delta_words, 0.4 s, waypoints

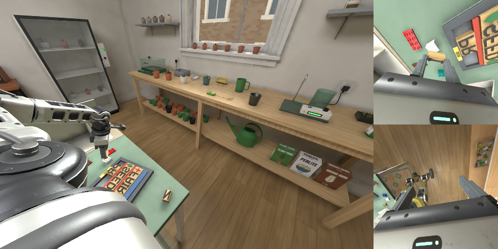R 439 134 -101, 0 100 0, 77 0 -64, 110. L -407 470 416, -24 96 -10, 40 1 -92, 41. Base. Head 40 36. Camera 1375, 0 59 81, 100 0 0

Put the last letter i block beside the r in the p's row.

R right 0 L right 33 down 6 near 80 ccw 36 close 10 B500500500
